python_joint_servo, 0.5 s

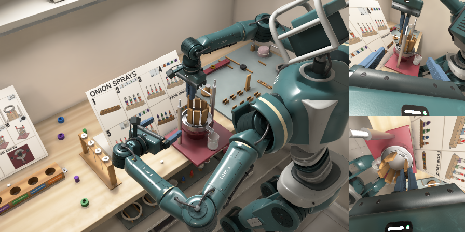R joints 106 -17 -94 64 -75 89 -11, 406 171 193, 3 0 -100, 100 3 3, 7. L joints 132 113 -131 104 -28 80 -85, 327 362 203, 25 -95 -21, -97 -25 0, 109. Torso joints 396. Base. Camera -398 887 1057, 58 -46 -67, -64 -77 -3
right.servo_j([1.846, -0.290, -1.634, 1.124, -1.303, 1.557, -0.192])
right.gripper.move(0.007)
left.servo_j([2.305, 1.979, -2.284, 1.816, -0.485, 1.399, -1.487])
left.gripper.move(0.109)
torso.move(0.396)
base.move(0.000, 0.000, 0.000)

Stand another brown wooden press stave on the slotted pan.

right.servo_j([1.827, -0.286, -1.648, 1.138, -1.316, 1.537, -0.184])
right.gripper.move(0.005)
